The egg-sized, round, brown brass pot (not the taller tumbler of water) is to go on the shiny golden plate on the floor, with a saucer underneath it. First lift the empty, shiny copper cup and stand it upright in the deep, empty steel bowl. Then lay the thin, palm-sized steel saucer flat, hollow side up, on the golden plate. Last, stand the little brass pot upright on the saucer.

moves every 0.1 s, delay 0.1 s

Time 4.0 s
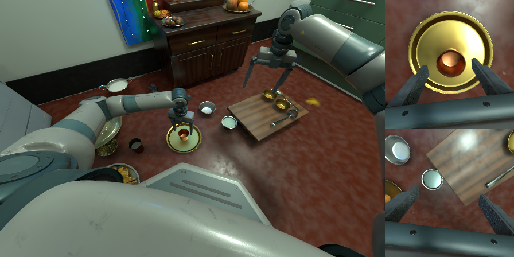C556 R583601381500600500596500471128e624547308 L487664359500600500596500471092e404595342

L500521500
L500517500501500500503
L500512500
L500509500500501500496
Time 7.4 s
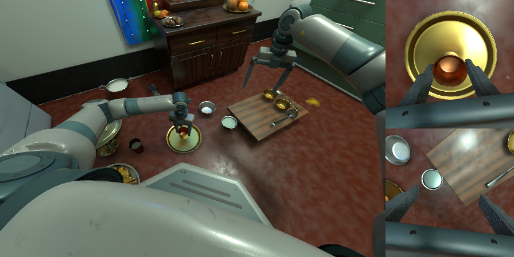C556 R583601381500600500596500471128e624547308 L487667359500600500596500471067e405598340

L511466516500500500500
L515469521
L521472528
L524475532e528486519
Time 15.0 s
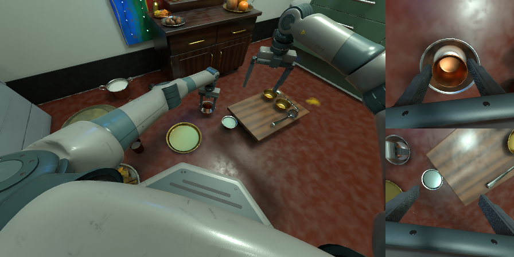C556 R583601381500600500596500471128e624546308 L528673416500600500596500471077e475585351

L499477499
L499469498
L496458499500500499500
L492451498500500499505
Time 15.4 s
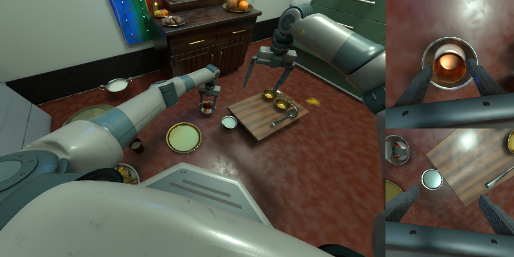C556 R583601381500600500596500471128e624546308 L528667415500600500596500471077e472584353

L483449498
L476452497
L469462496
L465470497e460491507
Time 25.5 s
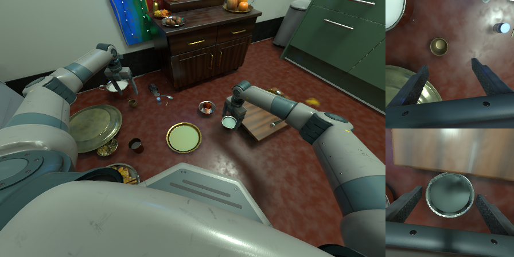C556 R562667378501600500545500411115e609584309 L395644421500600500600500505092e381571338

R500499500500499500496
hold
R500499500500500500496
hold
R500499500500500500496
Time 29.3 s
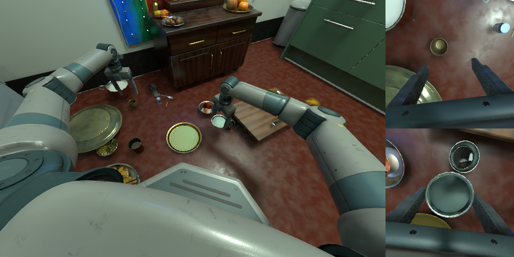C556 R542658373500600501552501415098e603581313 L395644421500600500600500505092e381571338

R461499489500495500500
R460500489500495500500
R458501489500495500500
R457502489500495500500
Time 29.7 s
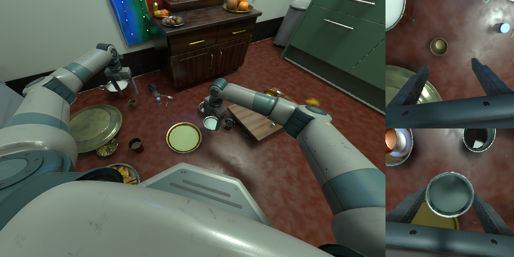C556 R529658369500600500557501418098e596583316 L395644421500600500600500505092e381571338

R456503490500495500500
R457505490500495500500
R458506490500495501500
R459508489500495501500
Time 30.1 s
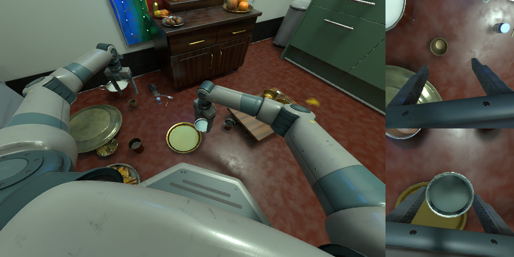C556 R515660366500600500561500421098e586584318 L395644421500600500600500505092e381571338

R460509489501495501500
R462511489501496500500
R464512490501496500500
R467513491500497500500
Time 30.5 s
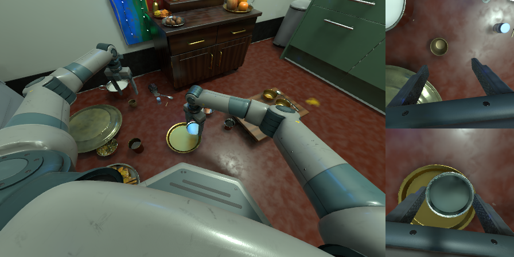C556 R502663363500600500565501424098e577586320 L395644421500600500600500505092e381571338

R469515492500497500500
R474519493
R477523494500498501500
R482525495
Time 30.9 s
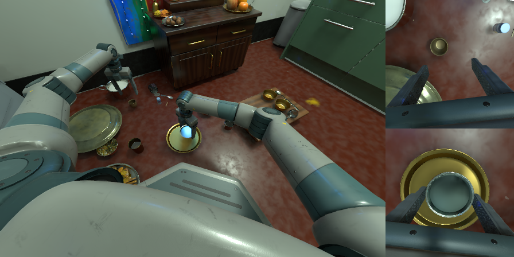C556 R493669360500600500567500426098e567589320 L395644421500600500600500505092e381571338

R486524496
R490518497501499500500e486514494
R494512498
hold
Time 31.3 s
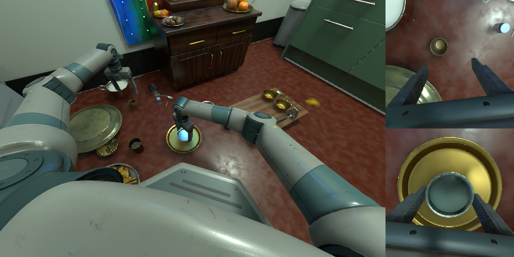C556 R488676359499600500568500427098e562593318 L395644421500600500600500505092e381571338

R498502500
R499500500
hold
hold
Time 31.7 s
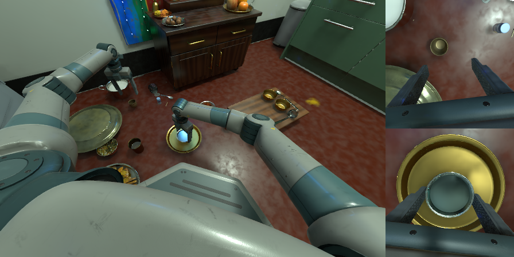C556 R488677359500600500568501427098e560594317 L395644421500600500600500505092e381571338

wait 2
R500500500
R500501500
hold
R500501500
R500501500
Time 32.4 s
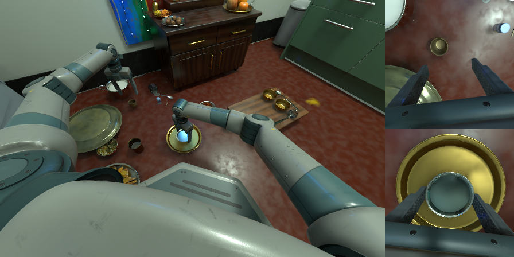C556 R488678359500600500568501427098e560595317 L395644421500600500600500505092e381571338

R500502500
R500502499
R501502499
R501502500
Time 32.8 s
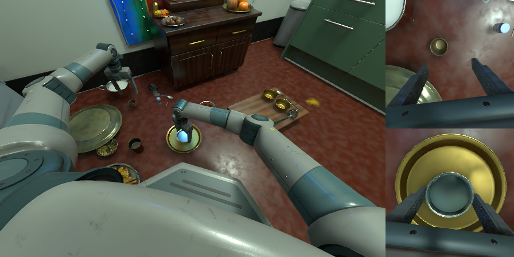C556 R488679359500600500568501427098e560595317 L395644421500600500600500505092e381571338

R501502500
R500502500
R500502500
R500502500
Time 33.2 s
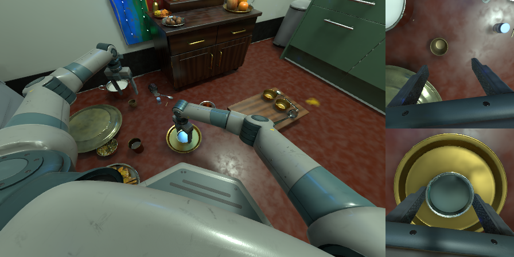C556 R488680359500600500568501427098e560596317 L395644421500600500600500505092e381571338

R500502500
R500502500
R500499500
hold
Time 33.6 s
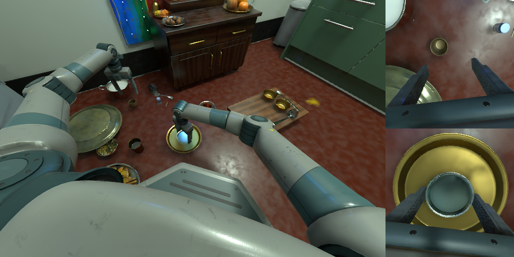C556 R488681359500600500568500427098e560596316 L395644421500600500600500505092e381571338

hold
hold
hold
hold
R500499500500500500517
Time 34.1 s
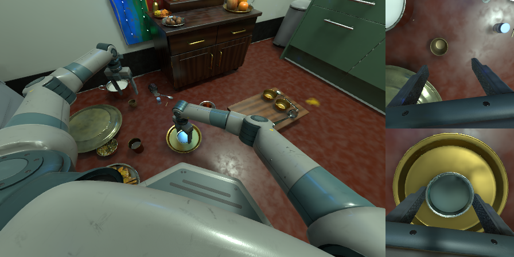C556 R488681359500600500568501427098e560596316 L395644421500600500600500505092e381571338

hold
hold
hold
R500494500
R501488500
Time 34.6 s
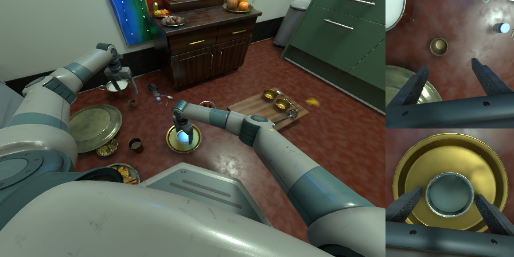C556 R488681359500600500568500427115e560596316 L395644421500600500600500505092e381571338

R501479499500500500505
R501471499
R503462499
R508456499500500500505
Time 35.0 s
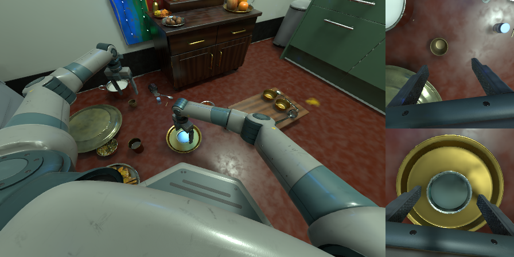C556 R488676358500600500568500427120e561593318 L395644421500600500600500505092e381571338

R515453497499499500500
R523453495499498500500
R530455493
R534459492500497500500
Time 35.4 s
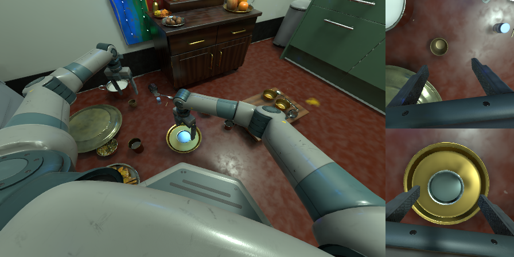C556 R492662358500600500569500428125e568586321 L395644421500600500600500505092e381571338

R537465491
R537471491500497500500e537490497
R538475491
R537478491499498500500
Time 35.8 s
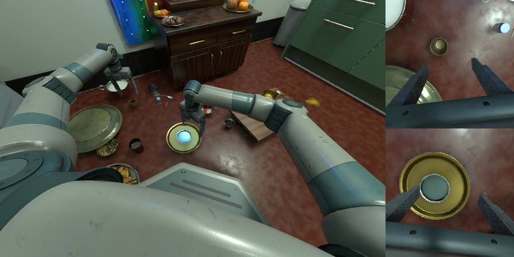C556 R503650355500600501571501430125e581581321 L395644421500600500600500505092e381571338

R538478491499498500500
R539478491499497499500
R541479490
R542480489499498500500
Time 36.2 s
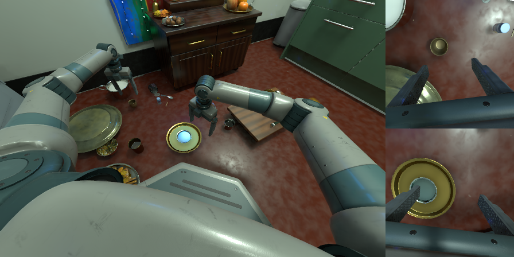C556 R515643353499600500573501431125e593578319 L395644421500600500600500505092e381571338

R543481489500498500500
R544481489500498500500
R546483489500497500500
R548484489
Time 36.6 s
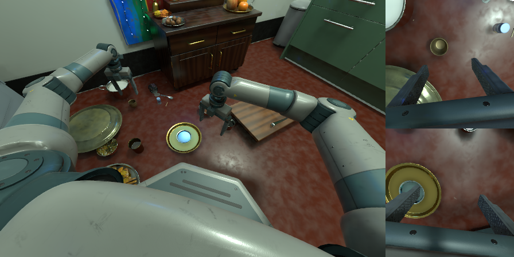C556 R528637349499600501574501433125e606574315 L395644421500600500600500505092e381571338

R549485488499497500500
R551486488
R552488488499498499500
R553490487499498499500
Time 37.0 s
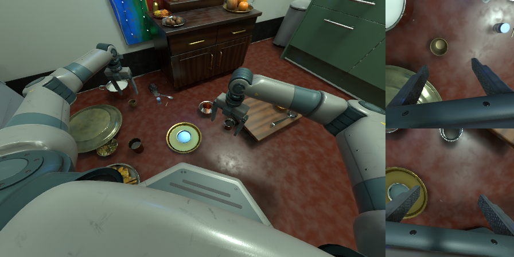C556 R544632346499600500576501436125e620570308 L395644421500600500600500505092e381571338

R555492487500497500500
R556492488500497500500
R556494488
R553495489500498500500
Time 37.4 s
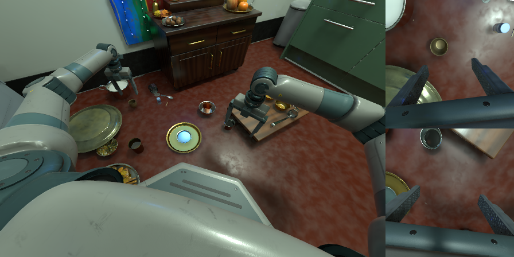C556 R561629342499600500578501438125e634567297 L395644421500600500600500505092e381571338

R547497490
R540497491500498500500
R530498494
R521499496
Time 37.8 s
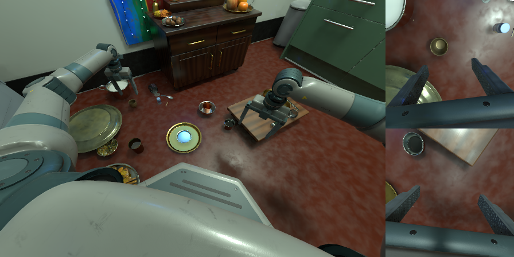C556 R577628339499600500579501439125e644565286 L395644422500600500600500505092e381571338

R512499498
hold
R502499499
hold
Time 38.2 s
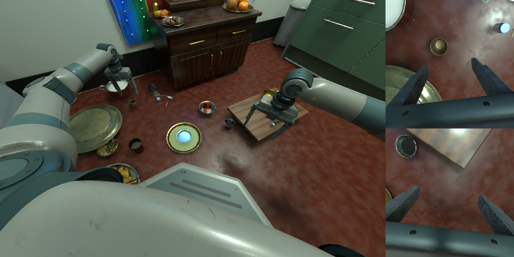C556 R582628338499600500580501440125e647565282 L395644422500600500600500505092e381571338

hold
L499499501501499500500
L498500502501498500500
L496502504502496500500
L494504505503495500500
L493508507504494501500
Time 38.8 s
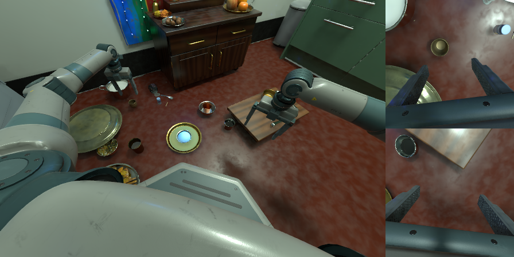C556 R582628337499600500580501440125e647565282 L395645422500600501600500507092e381572338

L491511508505492501503
L491514509506492501500
L491517509506491501500
L491518509506492501496
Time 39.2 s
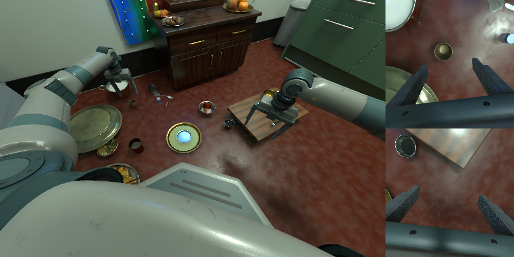C556 R582628338499600500580501440125e647565282 L392648425499600505599500515095e381573337

L492520509506492501500
L492522508506492502497
L493523507505493502496
L495522505505494502500
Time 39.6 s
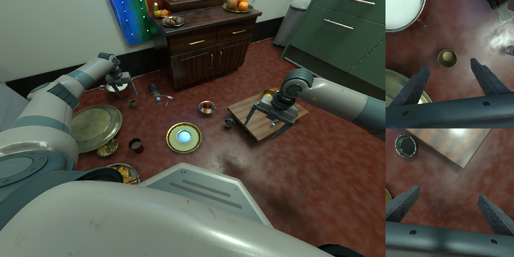C556 R582628338499600500580501440125e647565282 L389655428497599512597500524089e381576336

L496520504504495501500
L498514503503496501500
L499510502
hold
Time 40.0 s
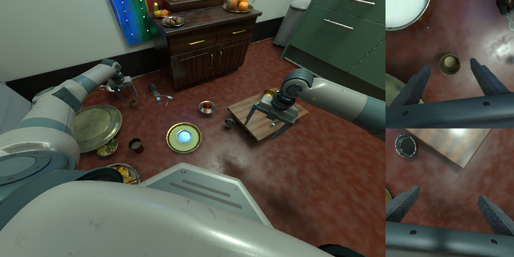C556 R582628338499600500580501440125e647565282 L388662429495599516595500530087e382580336

hold
L499499500501500500500
hold
hold
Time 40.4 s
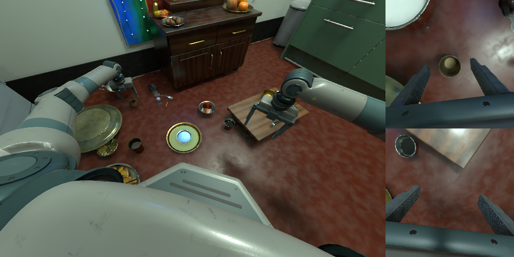C556 R582628337499600500580501440125e647565282 L388664429495599516595500531087e382580336

hold
L500501500
L500504500500500500503
L500508500
